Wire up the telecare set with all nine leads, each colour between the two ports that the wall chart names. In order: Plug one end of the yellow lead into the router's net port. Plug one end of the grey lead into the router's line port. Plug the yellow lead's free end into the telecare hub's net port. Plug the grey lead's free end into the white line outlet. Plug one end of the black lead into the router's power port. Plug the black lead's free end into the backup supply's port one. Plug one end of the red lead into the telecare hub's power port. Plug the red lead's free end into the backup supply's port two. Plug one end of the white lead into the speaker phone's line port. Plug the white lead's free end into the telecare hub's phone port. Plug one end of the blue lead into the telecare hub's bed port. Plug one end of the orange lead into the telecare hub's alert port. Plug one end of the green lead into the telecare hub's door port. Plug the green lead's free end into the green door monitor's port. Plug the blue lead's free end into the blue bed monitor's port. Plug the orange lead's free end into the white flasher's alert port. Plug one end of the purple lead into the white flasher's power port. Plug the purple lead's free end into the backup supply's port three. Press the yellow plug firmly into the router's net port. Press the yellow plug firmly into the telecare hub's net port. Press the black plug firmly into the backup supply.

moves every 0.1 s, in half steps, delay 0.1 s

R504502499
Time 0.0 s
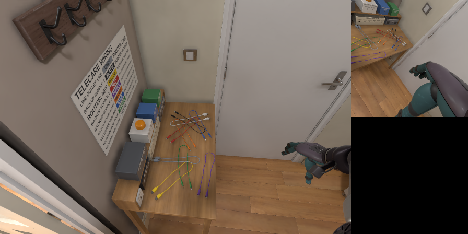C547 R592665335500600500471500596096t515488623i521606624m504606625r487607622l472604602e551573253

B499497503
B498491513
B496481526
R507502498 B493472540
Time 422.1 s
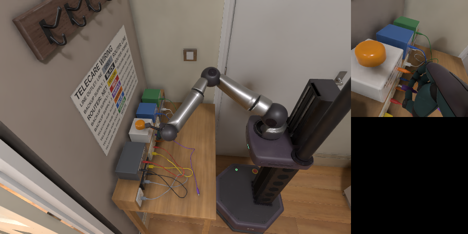C547 R456726421458590506516500599000t518535606i519556608m506545562r489543555l478542551e530651451

R500500500i501494497
hold
hold
hold
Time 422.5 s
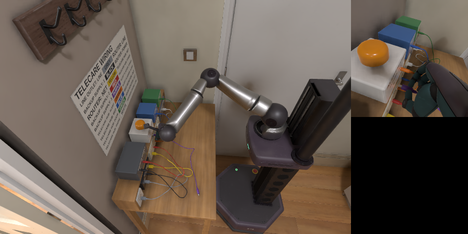C547 R454727421458590506516500599000t518535606i519556608m506545562r489543555l478542551e530651451

hold
R503498500
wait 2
R499496501
R494496503500498500500
R489496503
R489496503
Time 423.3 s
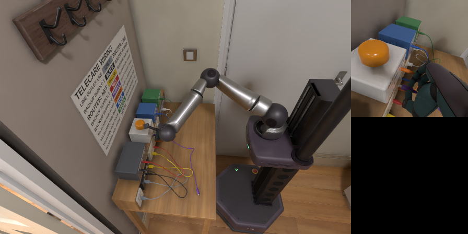C547 R454727421458590506515500599000t518535606i518556608m506545562r489543555l478542551e530651450

R490496502
R493498502
R493498502
R494498503
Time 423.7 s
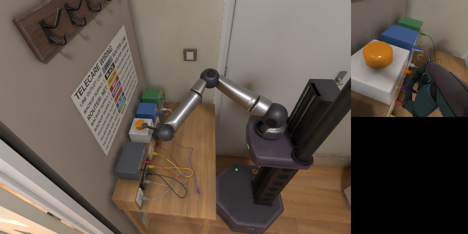C547 R452726421458590506515500599000t518535606i518556608m506545562r489543555l478542551e529651450

hold
Rt500505498i501494496
Rt500506497i501493495
Rt501508497i502492495
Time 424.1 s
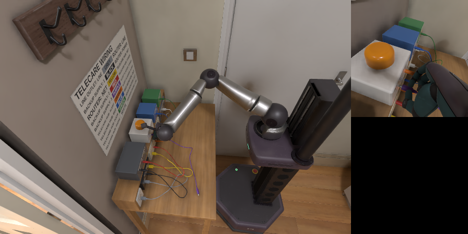C547 R451726421458590506515500599000t518535606i518556608m506545562r489543555l478542551e529652450

Rt501509496i502490494
Rt501510495
R497498500t502516491i503485489m500500501r500500501
R493498502t502518489i504482487
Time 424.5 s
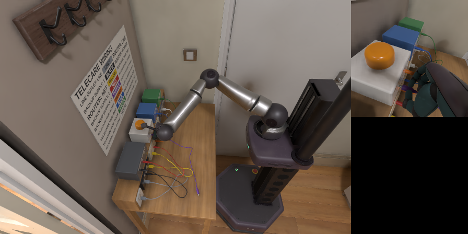C547 R451726421457590506515500599000t518535606i518556608m506545562r489543555l478542551e529652450

R489500500t502519489
R486500500t503519489i504481487
R483500500m500500499r500500499
R482498502
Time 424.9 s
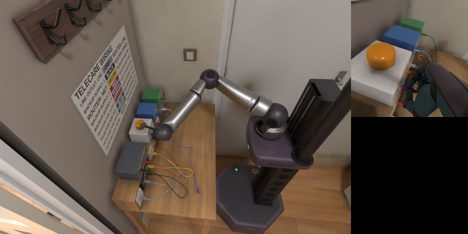C547 R450726422458590506515500599000t517536606i519556608m506545563r490543556l478542551e528652449

R482498502
hold
R490498502500498503500
hold
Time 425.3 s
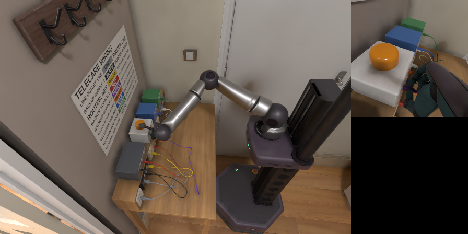C547 R449727422458590506515500599000t516536606i518557609m506545562r490543556l478542551e528653448

hold
hold
R497498500
R504498499t504514493i503485490
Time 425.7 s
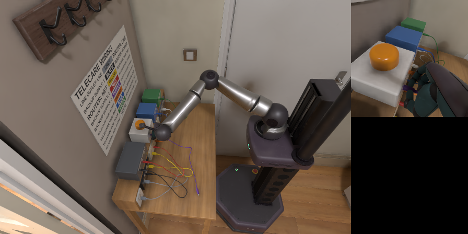C547 R449727422457590506514500599000t515536606i518557609m506545562r490543556l478542551e528653448

Rt501505498i501494497
Rt500499500i500501500
Rt499496501i499503500
Rt500494502i500505500
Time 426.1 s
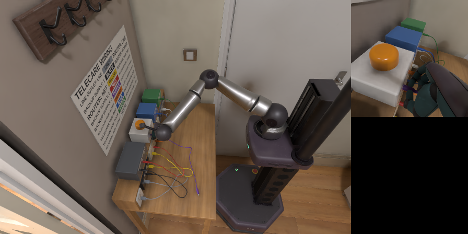C547 R449726422456590506514500599001t516535606i518558609m506545562r490543556l478542551e528652449

Rt501492501i499508499m500499505r500498504l500498504
Rt501497500i499506499m500499506r500499504l500499503
Rt502500499i500502499m500501507r500498507l501498506
R504496501m500500506r500499504l501500503
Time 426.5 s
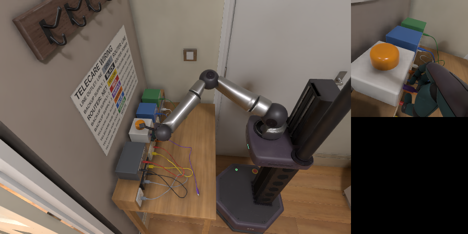C547 R449726421457590506514500599010t516529607i517565608m506544567r490542559l478541554e528652449

R508484500m500500505r500500503l500500503
R523472497500498500500m500499504r500500502l500500502
R560466480500480500500r500500502e533466532
R604472461501458501500r500500502e555452553
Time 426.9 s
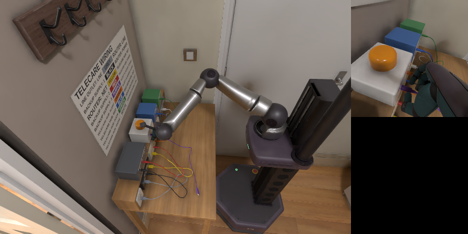C547 R451724421457590505513500599009t518530606i518565608m506544574r490541564l478540558e529651449

R626492438500434503500r500500502l501500501
R629512421499418504500
R617534410499408504500r500499501e555480553
R606548405499402504500l500499501e543500550
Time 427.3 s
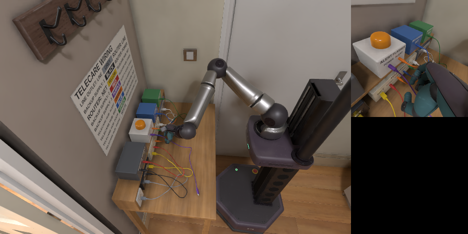C547 R470723410456589489476500597009t518530606i518564608m506543574r490541566l479540559e539643458

R600552402497400503500e536514546
R594550399496400501500e531520543
R587550398494402503500e522528538
R582554395494402503500e512538531
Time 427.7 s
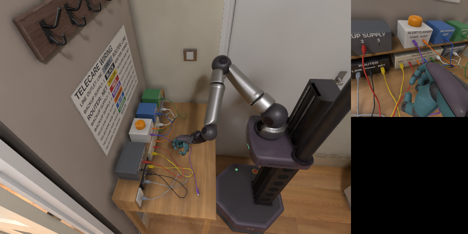C547 R486731393468588466427500568009t518530606i518564608m506543574r490540566l478539560e545643465

R577560394494402503500e502550527
R573566393494400500500e490558516
R566578394494404500500
R559586398494410500500
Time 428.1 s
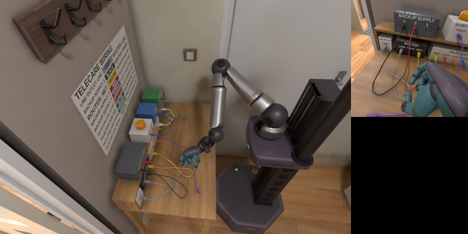C547 R500742374491587451402500518009t518530606i518564608m506543574r490540566l478539560e546650470

R542584419496436501500
R529572444497462500500
R515548470
hold
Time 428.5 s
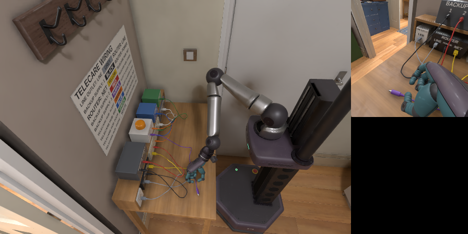C547 R507755361509586449401500483009t518530606i518564608m506543574r490540566l478539560e539663468

hold
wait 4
R500498500
R499498501
hold
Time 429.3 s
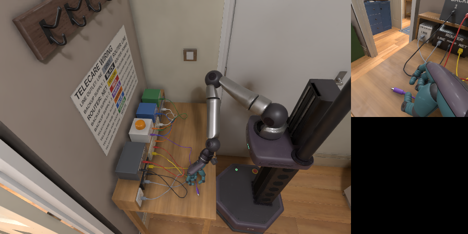C547 R508757360510586449402500482009t518530606i518564608m506543574r490540566l478539560e538666467

hold
hold
R504518484
R505538472500502500500
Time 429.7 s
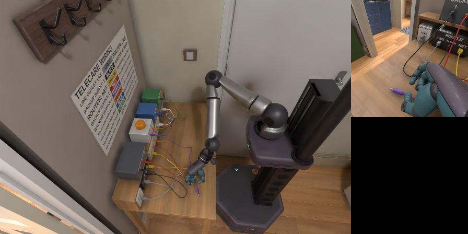C547 R507757360510586449402500482009t518530606i518564608m506543574r490540566l478539560e538666467

R508546466e477574481
R507542473e483562486
R507528484
R507518490
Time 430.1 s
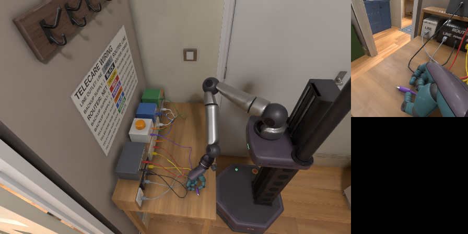C547 R508764355509586449401501483009t518530606i518564608m506543574r490540566l478539560e534675464

hold
hold
R500500500
Rt500505500i500495500
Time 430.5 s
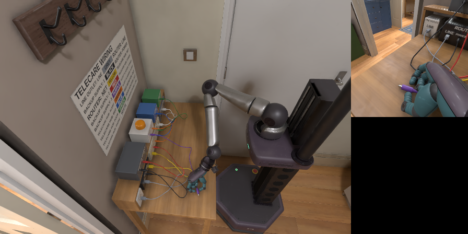C547 R508765354509586449401500483008t518530606i518564608m506543574r490540566l478539560e533678463

hold
Ri500495500
Ri501495500
Ri501495500
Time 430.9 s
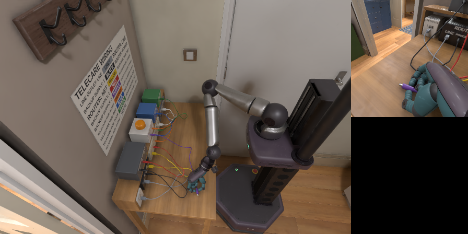C547 R508765354509586449401500483002t518535606i518560608m506543574r490540566l478539560e533678463

Rt500498499i500498499
Rt500503498i501495498m500500498r500501498l500501498
Rt500507496i501493496m500500497r500500497l501500497
Rt500506498i501495498m500500497r500500497l501501497
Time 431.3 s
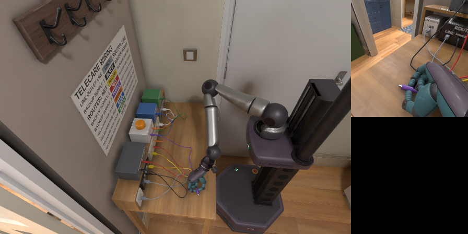C547 R508766354509586449401500483001t518534606i519557607m506544573r490540565l478539559e533678463

Rt500503499i500497499m500500497r500500497l501501497
R501494501t501504498i501496498m500500497r500500497
R499480504t501505498i501495498m500500497r500500497l500500498
R492464509500508500500m500500497r500500497l500500498
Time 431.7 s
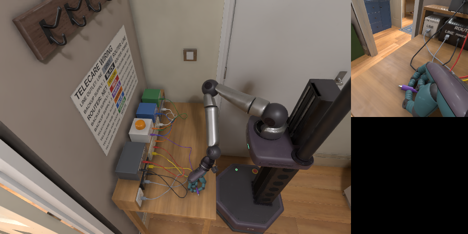C547 R508765354509586449401500483000t518535606i519557608m507544569r490540561l479540555e533678463

R481448517501526501500m500500497l500500498
R472440526503546500500m500500497r500501497l500501498
R465440533504562499500t500506498i500494497m500500497l500501498e494480492
R462446536503570497500t500507497i501493496m500501498r500501498e487490482
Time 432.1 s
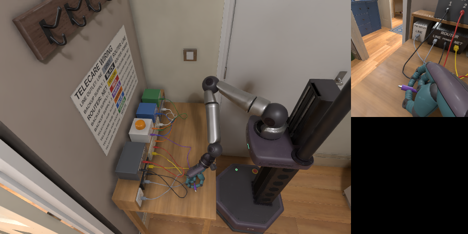C547 R504757357501586449400500499000t518535606i519556608m507544565r490541558l478541553e534672463

R458452538503572497500t501509496i502492495m500501498r500501499l500501499e481498473
R457454536503572497500t501510495i502491495r500501499e475496468
R455456538504572496500t502511494i502490494r500501499e474502464
R454456536503574494500t502512494i502488493r500501499
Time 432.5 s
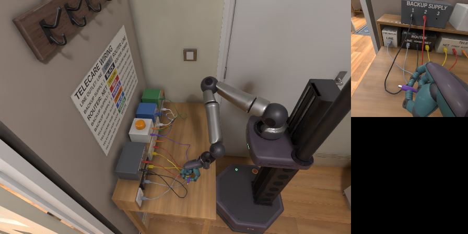C547 R496749364482587454408502540000t517535606i519556608m507545563r490542557l478542551e531671460

R453454535501574496500
R450450535501574496500
R448446536501574496500e474498455
R446442536501574496500
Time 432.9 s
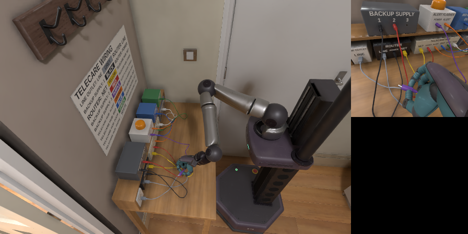C547 R487741370467588465433504574000t518535606i519556608m507545563r490543556l478542551e527670454

R443440536500574494500e478468451
R440438536500572494500e482430441
R436432538500572494500e489400434
R429432540499572496500t501511494i502490494e496392427
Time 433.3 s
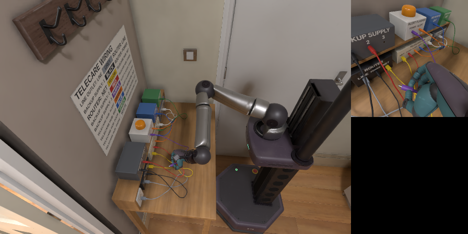C547 R477731377459589481469506595000t518535606i519556608m507545563r490543556l478542551e523666446

R420440542499572496500t501512493i502489493e497412428
R412458543497564497500e494442431
R409488540499544499500t501511495i501490494e489482448
R412512534500524500500t502513493i498489493
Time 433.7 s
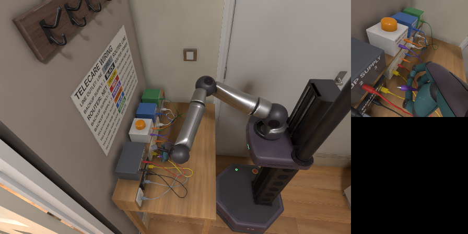C547 R463723384457590498509507599000t517535606i524556608m507545563r490543556l478542551e522651434

R428526525
R449524518
R473514508
R492506503499500501500t502511494
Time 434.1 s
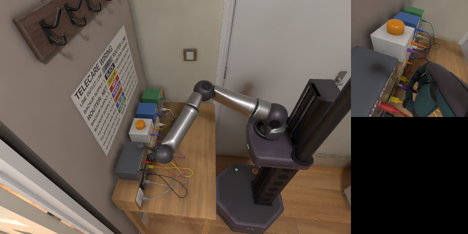C547 R451727388457590501516507599000t517536606i519556608m507545563r490543556l478542551e520653429

Rt502507496i502492496r499501499
Rt501505498i501495498
Ri501495497
Ri500495497
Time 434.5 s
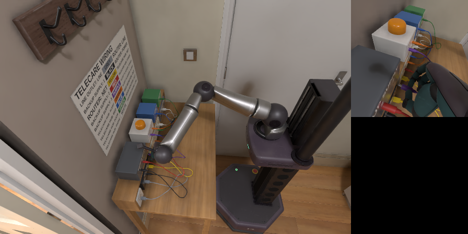C547 R451727388457590500516507598000t518535606i519556608m507545563r490543556l478542551e520654428

hold
hold
R503498503
hold
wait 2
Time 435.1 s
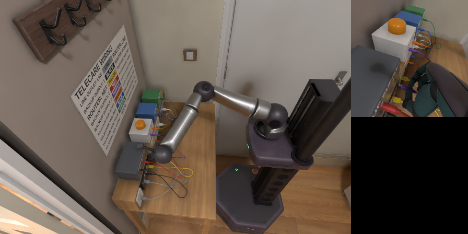C547 R451727389457590500516507598000t518535606i519556608m507545563r489543556l478542551e520654428

R497498503
R492498503501498501500
R487500502
R487500502
R490498502
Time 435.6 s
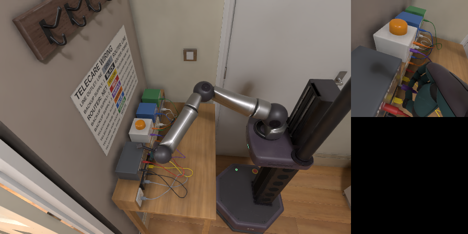C547 R449727389456590500515507599000t518535606i518556608m507545563r489543556l478542551e520654428

R494498503
R494496503
R496494504
R496494504
